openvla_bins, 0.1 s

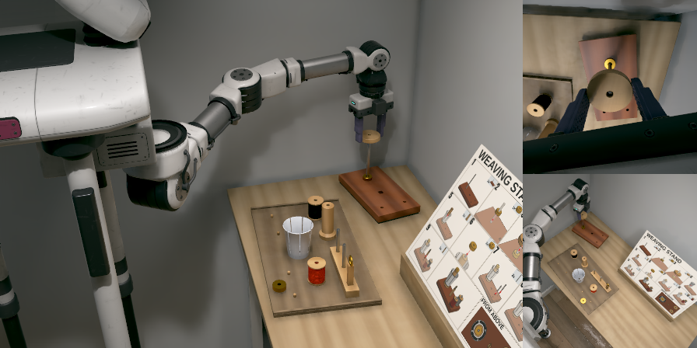R 291 -106 1830, 3 86 51, 89 -26 37, 57. Base. Camera 1857, -4 -86 -51

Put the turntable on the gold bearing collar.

129 130 129 128 128 128 121 128 128 128
